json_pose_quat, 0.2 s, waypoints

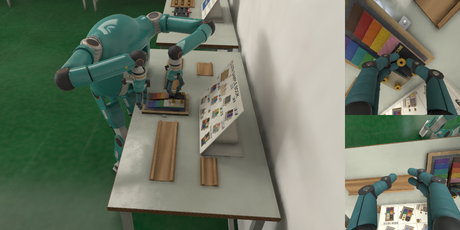R 434 -246 998, 0 1 -100, -57 82 0, 23, tips 0 -21 145, 12 19 146, -12 20 147. L 405 25 911, 0 1 -100, 28 96 0, 13, tips 0 16 145, 12 -15 146, -12 -15 147. Base. Camera 1231 -955 1813, -50 58 -64, 75 66 1
{"right": {"position": [0.434, -0.246, 0.998], "rotation": [0.003, -0.299, 0.954, 0.003], "gripper": 0.023, "thumb": [0.000, -0.021, 0.145], "index": [0.012, 0.019, 0.146], "middle": [-0.012, 0.020, 0.147]}, "left": {"position": [0.405, 0.025, 0.911], "rotation": [0.001, -0.140, -0.990, -0.003], "gripper": 0.013, "thumb": [0.000, 0.016, 0.145], "index": [0.012, -0.015, 0.146], "middle": [-0.012, -0.015, 0.147]}, "base": [0.000, 0.000, 0.000]}

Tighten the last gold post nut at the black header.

{"right": {"position": [0.433, -0.246, 0.997], "gripper": 0.024, "index": [0.012, 0.020, 0.146]}, "left": {"position": [0.405, 0.024, 0.911], "rotation": [0.000, -0.145, -0.989, -0.001], "gripper": 0.000, "thumb": [0.000, 0.010, 0.142], "index": [0.012, -0.011, 0.144], "middle": [-0.012, -0.010, 0.144]}}
